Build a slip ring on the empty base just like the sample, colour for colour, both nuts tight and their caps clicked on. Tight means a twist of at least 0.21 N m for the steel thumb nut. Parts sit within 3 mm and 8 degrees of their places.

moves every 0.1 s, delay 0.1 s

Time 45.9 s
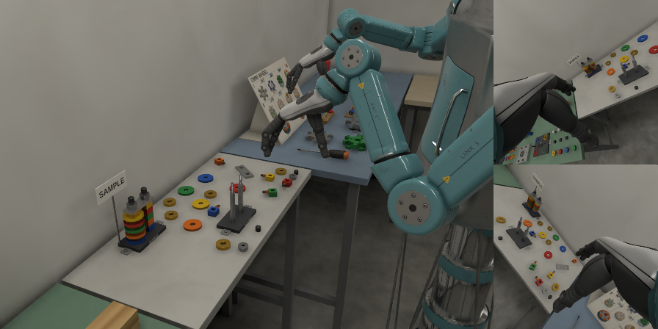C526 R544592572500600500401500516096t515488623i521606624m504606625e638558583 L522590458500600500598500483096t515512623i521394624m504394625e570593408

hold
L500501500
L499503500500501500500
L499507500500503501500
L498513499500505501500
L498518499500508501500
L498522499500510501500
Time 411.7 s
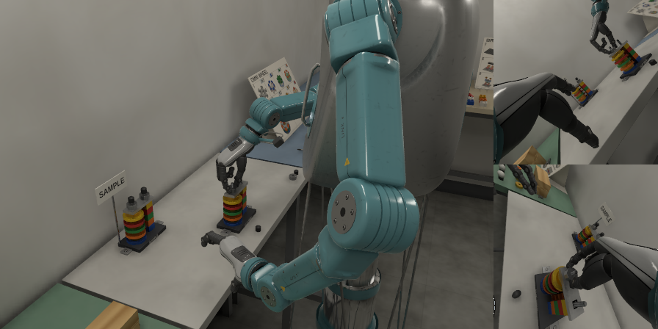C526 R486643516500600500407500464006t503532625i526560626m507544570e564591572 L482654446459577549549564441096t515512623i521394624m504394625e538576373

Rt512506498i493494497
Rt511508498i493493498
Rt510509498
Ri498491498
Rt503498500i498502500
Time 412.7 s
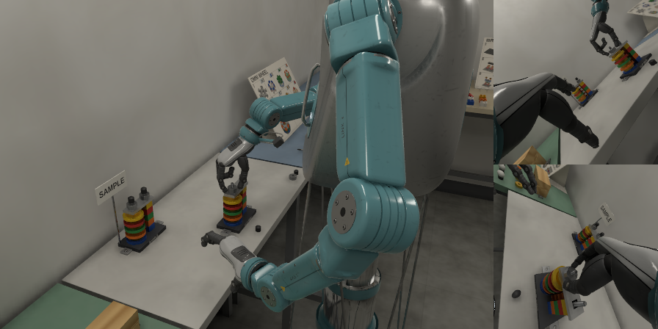C526 R486643516500600500407500464018t512523625i519568626m507544570e564591572 L482654446459577549549564441096t515512623i521394624m504394625e538576373

Rt488509500i510492500
Rt497509500i503492499
Rt505510499i496491498
Rt509510499i494490498
Rt509505500i495493499
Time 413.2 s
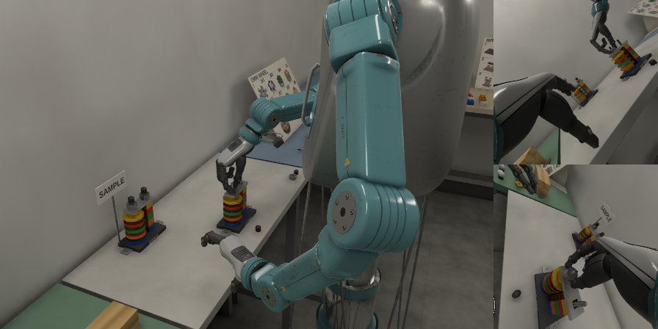C526 R486643516500600500407500464003t500534625i531558625m507544570e564591572 L482654446459577549549564441096t515512623i521394624m504394625e538576373

Ri495494498
Rt509505499
Rt510505499i494495497
Rt511505498i493495497
Rt512506498i492495497
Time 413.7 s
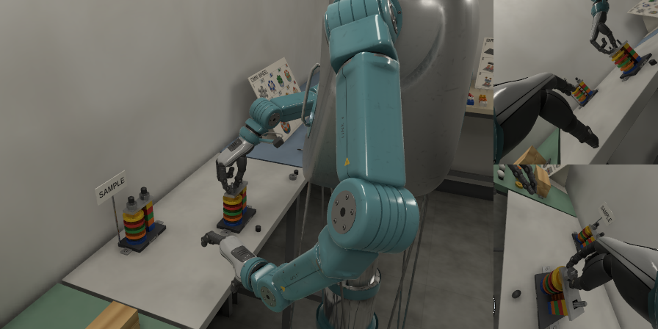C526 R486643516500600500407500464007t504531625i526560626m507544570e564591572 L482654446459577549549564441096t515512623i521394624m504394625e538576373

Rt512507498i493493498
Rt511508498i495492498
Ri497491498
Rt504499500i498501500
Rt502496500i498504500
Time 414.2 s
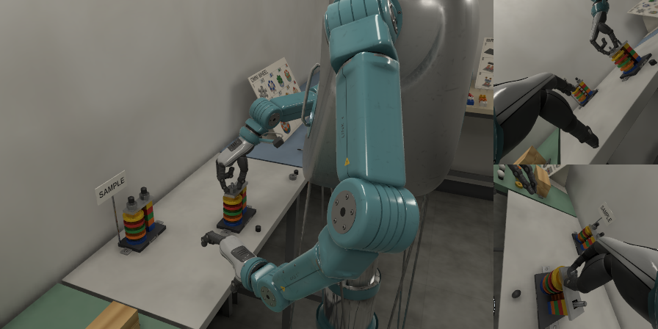C526 R486643516500600500407500464012t515528625i516564626m507544570e564591572 L482654446459577549549564441096t515512623i521394624m504394625e538576373

Rt501495500i499504500
Rt496497500i504503500
Rt488501500i511499500
Rt483506500i515495500
Rt485508499i513492499
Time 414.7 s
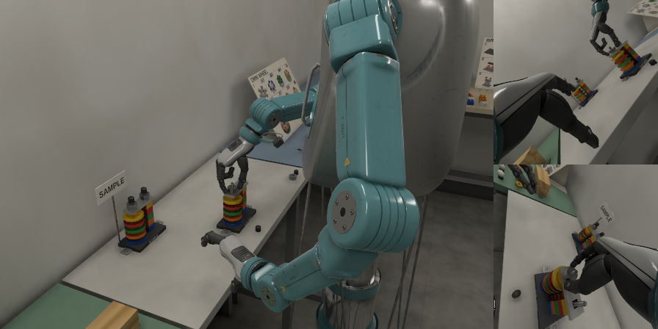C526 R486643516500600500407500464017t508524625i523567627m507544570e564591572 L482654446459577549549564441096t515512623i521394624m504394625e538576373

Rt494509499i506492499
Rt503510500i499491499
Rt508510499i495490498
Rt509506500i495493498
Ri495494498
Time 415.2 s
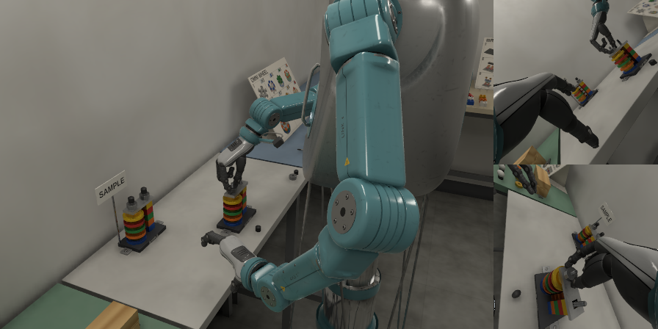C526 R486643516500600500407500464002t500534625i530557626m507544570e564591572 L482654446459577549549564441096t515512623i521394624m504394625e538576373

Rt508505500i494494498
Rt509504499i494495498
Rt511504499i493495498
Rt512505498i493495497
Rt512507498i493494497
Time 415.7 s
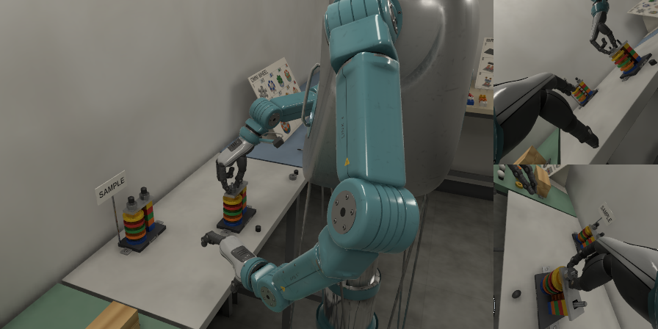C526 R486643516500600500407500463008t505530625i524561627m507544570e564591572 L482654446459577549549564441096t515512623i521394624m504394625e538576373

Rt511508498i494493497
Rt510509498
Rt506500500i497500500
Rt503497499i498503500
Rt501495499i498504500
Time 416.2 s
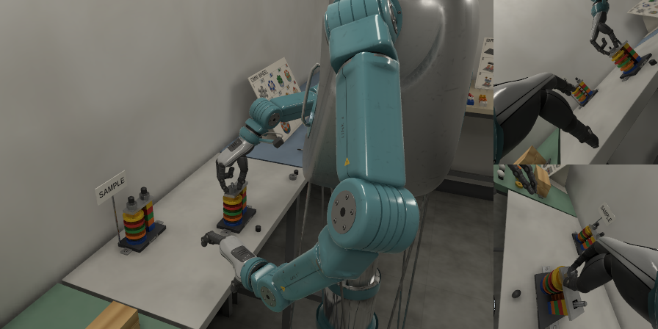C526 R486643516500600500407500464013t516527625i516565626m507544570e564591572 L482654446459577549549564441096t515512623i521394624m504394625e538576373

Rt498496500i502503500
Rt491499500i508501500
Rt485504500i514497500
Rt484508500i515493500
Rt490509500i509492500
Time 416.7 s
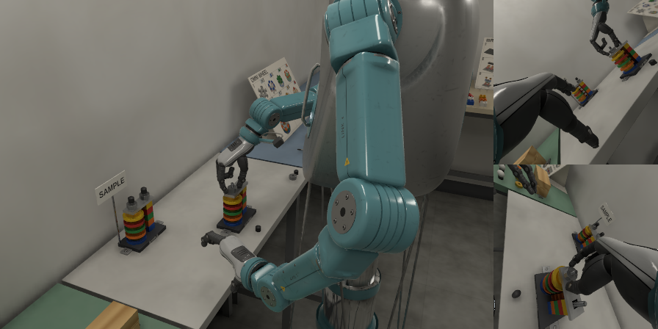C526 R486643516500600500407500464016t505525625i526566626m507544570e564591572 L482654446459577549549564441096t515512623i521394624m504394625e538576373

Rt499509500i501491499
Rt506510499i495490498
Rt508510499i494490497
Rt508505500i495494498
Rt508505500i495494498
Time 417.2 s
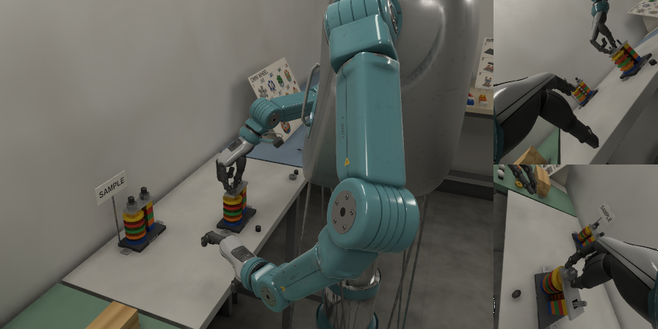C526 R486643516500600500407500464002t501534625i530558626m507544570e564591572 L482654446459577549549564441096t515512623i521394624m504394625e538576373

Rt509504499i494495498
Rt511504499i494495498
Rt511505498i493495497
Rt512506498i493494497
Rt511507498i493493497
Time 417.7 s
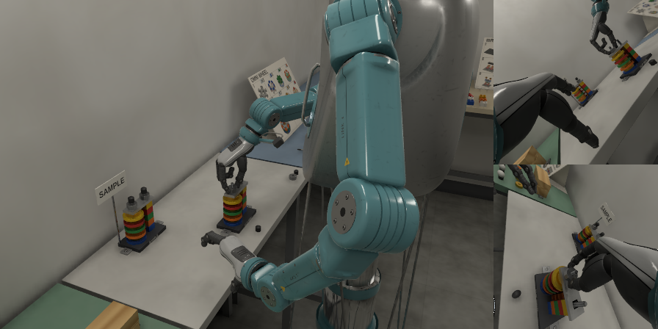C526 R486643516500600500407500464009t507529625i523562626m507544570e564591572 L482654446459577549549564441096t515512623i521394624m504394625e538576373

Rt510508498
Rt508509498
Rt504499500i498502500
Rt502496500i498505500
Rt500496500i499504500
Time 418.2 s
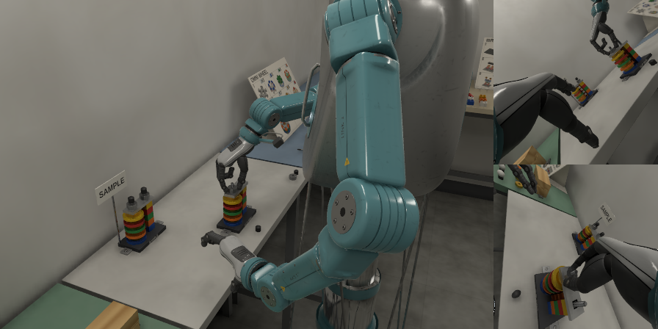C526 R486643516500600500407500464014t516526625i515565626m507544570e564591572 L482654446459577549549564441096t515512623i521394624m504394625e538576373

Rt494497500i505502500
Rt487501500i512498500
Rt484506500i516494500
Rt488509500i512492500
Rt495509499i504492499
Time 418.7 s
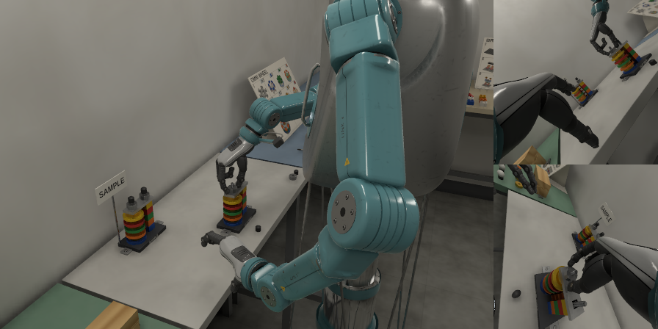C526 R486643516500600500407500464016t504525625i527566626m507544570e564591572 L482654446459577549549564441096t515512623i521394624m504394625e538576373

Rt504510499i497491498
Rt508510499i494490498
Rt509506500i495493499
Rt508505500
Rt509505499i495494497
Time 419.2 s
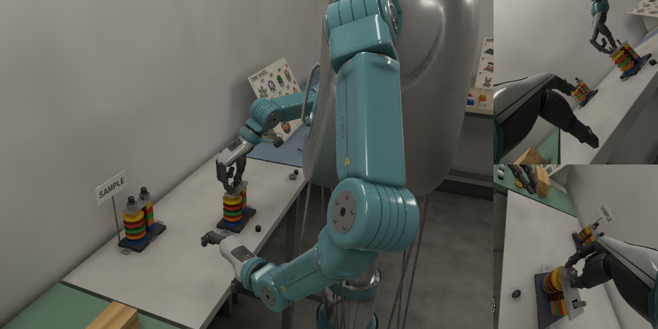C526 R486643516500600500407500464003t501534625i529558626m507544570e564591572 L482654446459577549549564441096t515512623i521394624m504394625e538576374

Rt510504499i494495497
Rt511504498i493495497
Rt512505498i493495497
Rt512507498i493494498
Rt511508498i494492498
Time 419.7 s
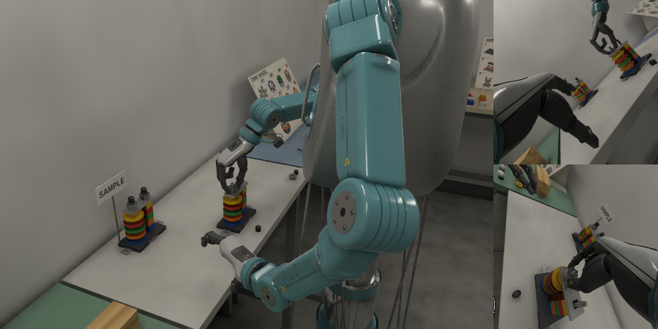C526 R486643516500600500407500463010t509529624i522563626m507544570e564591572 L482654446459577549549564441096t515512623i521394624m504394625e538576373

Rt509509498
Rt504499500i497500500
Rt502496500i498503500
Rt501495500i498504500
Rt497497500i503503500
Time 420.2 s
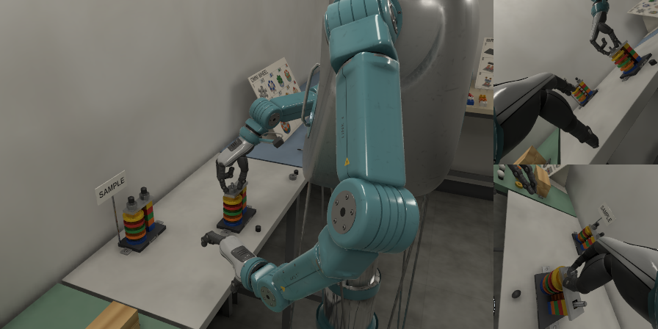C526 R486643516500600500407500464015t516525625i515566627m507544570e564591572 L482654446459577549549564441096t515512623i521394624m504394625e538576373

Rt490500500i510500500
Rt484505500i515496500
Rt485508499i514493499
Rt492509499i507492499
Rt501509500i500491499
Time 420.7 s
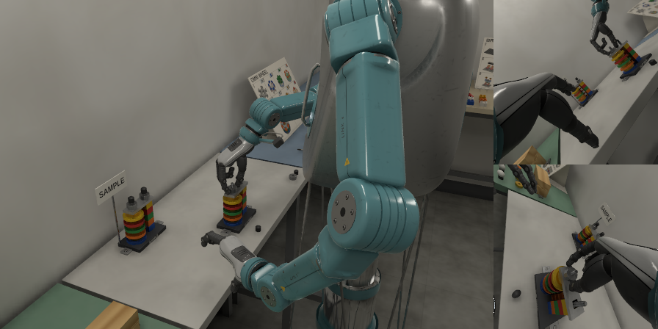C526 R486643516500600500407500464010t500528624i531563626m507544570e564591572 L482654446459577549549564441096t515512623i521394624m504394625e538576373

Rt506510500i494490498
Rt508509500i494491498
Rt508505500i495494498
Rt508505499i495494498
Rt509504499i494495498
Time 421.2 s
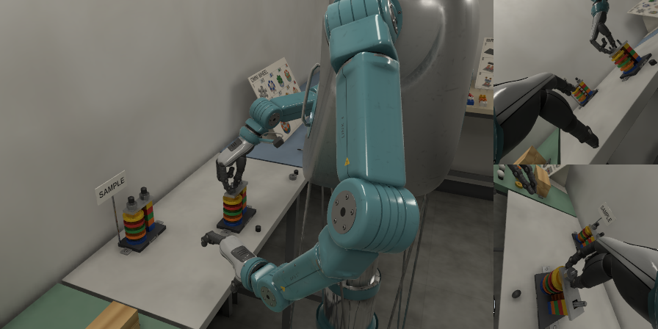C526 R486643516500600500407500464003t501534625i529558626m507544570e564591572 L482654446459577549549564441096t515512623i521394624m504394625e538576373

Rt511504498i494495497
Rt511505498i493495497
Rt512506498i493494497
Rt511508498i493493497
Rt510509498
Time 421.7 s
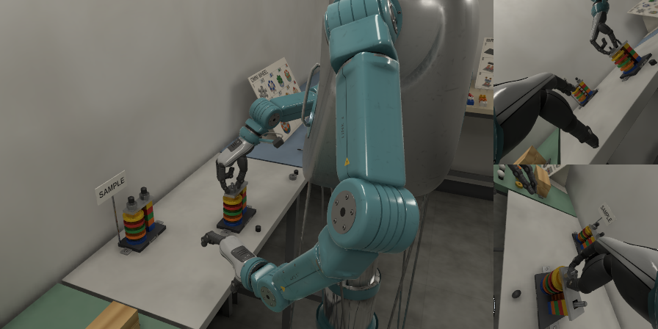C526 R486643516500600500407500464011t510528624i520563626m507544570e564591572 L482654446459577549549564441096t515512623i521394624m504394625e538576373

Ri498491498
Rt503498500i498502500
Rt502495500i499505500
Rt499495500i501504500
Rt493498500i507502500
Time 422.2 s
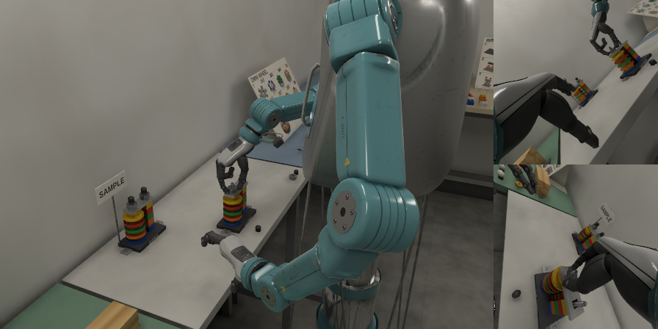C526 R486643516500600500407500464017t517525625i515567626m507544570e564591572 L482654446459577549549564441096t515512623i521394624m504394625e538576373

Rt486503500i513497500
Rt484507500i515493500
Rt488509500i510492500
Rt497509499i503492499
Rt505510499i496490498
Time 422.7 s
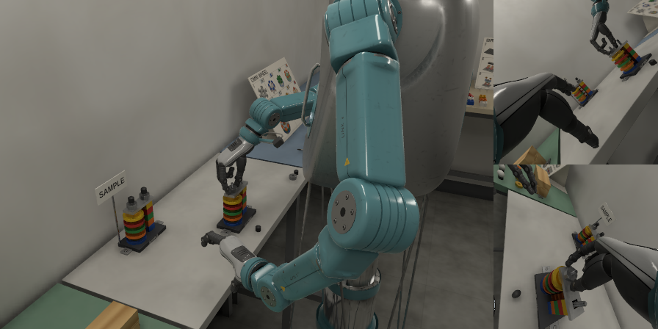C526 R486643516500600500407500464008t498530625i532561626m507544570e564591572 L482654446459577549549564441096t515512623i521394624m504394625e538576373

Rt508510499i494490498
Rt508505500i495493498
Rt508505500i495494498
Rt509505499i495495497
Rt510505499i494495498
